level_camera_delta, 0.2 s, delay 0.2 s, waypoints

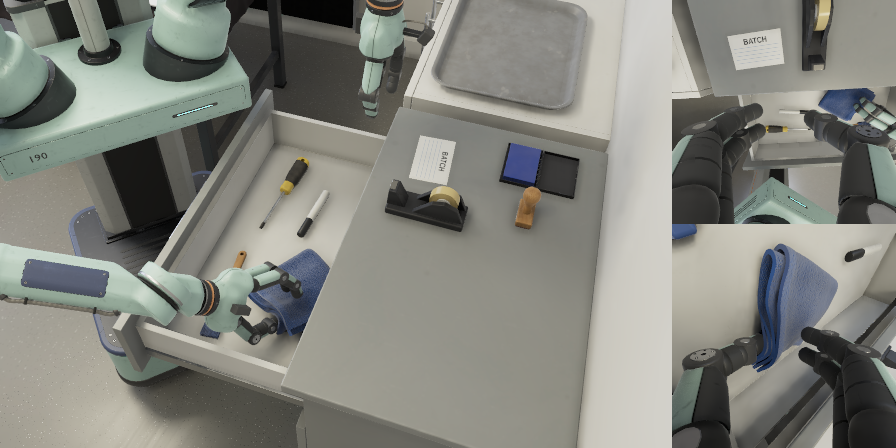R -97 1039 647, 64 68 35, 35 -67 66, 43, tips 0 -34 177, 15 31 178, -15 31 178. L 79 753 912, 0 100 0, -32 0 -95, 52, tips 0 38 176, 15 -37 178, -15 -37 178. Camera 1094, 0 78 63, 100 0 0

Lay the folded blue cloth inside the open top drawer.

R489496494501500498495t500503500i500498500m500498500 L500500500500500500501t500500500i500500500m500499500
